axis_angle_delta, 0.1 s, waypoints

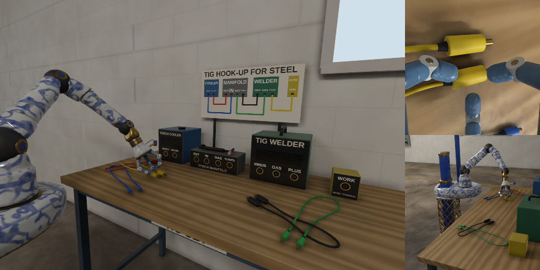R 523 -213 893, 11 -56 -82, -77 -57 29, 34, tips 0 -25 133, 21 13 132, -21 13 132. Base. Camera -267 -777 1216, 92 37 -15, 38 -93 2

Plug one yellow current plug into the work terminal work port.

position: 0.1 -0.4 -0.8; rotation: 0.61 0.75 0.28 0.4; gripper: 3.5; thumb: 0.0 0.0 0.0; index: 0.0 0.0 0.0; middle: -0.1 0.0 0.0
base: 0.0 0.0 0.0
